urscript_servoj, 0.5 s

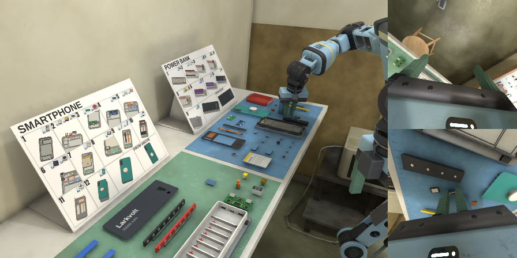R joints 71 85 -77 125 -119 77 -54, 334 -451 844, 3 -21 -98, 99 16 0, 16. L joints 124 93 -90 138 -80 100 -119, 290 389 1041, 0 0 -100, -25 97 0, 110. Torso joints 453. Base. Camera 530 855 1418, 16 -87 -46, -98 -17 0
servoj([1.2445, 1.4846, -1.3440, 2.1793, -2.0744, 1.3503, -0.9368]) # right
rq_move(219) # right
servoj([2.1666, 1.6253, -1.5662, 2.4142, -1.3999, 1.7395, -2.0808]) # left
rq_move(0) # left
set_torso([0.453])
set_base([0.000, 0.000, 0.0000])

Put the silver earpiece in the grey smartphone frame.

servoj([1.2887, 1.5169, -1.2869, 2.2292, -2.0113, 1.4130, -1.0207]) # right
rq_move(222) # right
